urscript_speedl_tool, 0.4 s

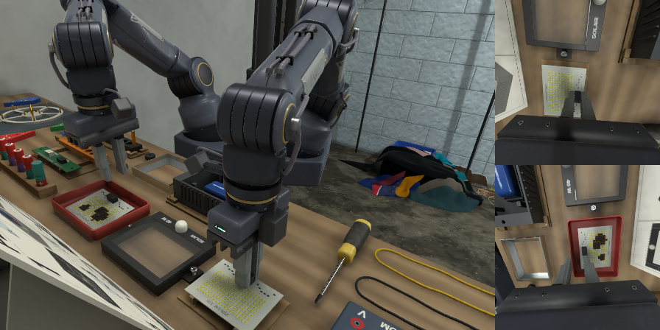R -237 289 554, 5 100 7, -62 9 -78, 22. L 16 332 347, 0 100 0, 62 0 79, 11. Base. Camera 1163, 2 43 90, 100 -5 0

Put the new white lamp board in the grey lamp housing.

speedl(in_tool([-0.023, -0.213, 0.003, -0.10, 0.01, 0.00]), a=5) # right
rq_move(204) # right
speedl(in_tool([0.000, 0.000, 0.000, 0.00, 0.00, 0.00]), a=5) # left
rq_move(255) # left
set_base([0.000, 0.000, 0.000])
